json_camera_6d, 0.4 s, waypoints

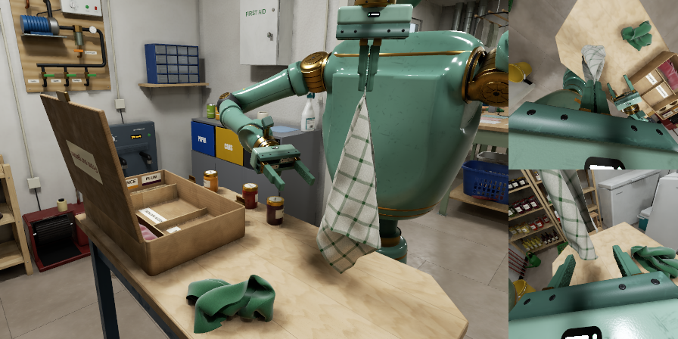R 92 27 727, 42 56 -71, -89 12 -43, 69. L 193 -148 564, -1 95 30, -96 -10 28, 2. Base. Camera 438, 1 -95 -30
{"right": {"position": [0.092, 0.027, 0.727], "rotation": [0.154, -0.820, -0.552, -0.893, 0.124, -0.433], "gripper": 0.069}, "left": {"position": [0.193, -0.148, 0.564], "rotation": [-0.296, 0.283, -0.912, -0.955, -0.099, 0.280], "gripper": 0.002}, "base": [0.000, 0.000, 0.000]}

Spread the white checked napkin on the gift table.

{"right": {"position": [0.092, 0.027, 0.727], "rotation": [0.155, -0.820, -0.552, -0.893, 0.123, -0.434], "gripper": 0.069}, "left": {"position": [0.193, -0.148, 0.564], "rotation": [-0.295, 0.283, -0.913, -0.955, -0.098, 0.279], "gripper": 0.000}, "base": [0.000, 0.000, 0.000]}
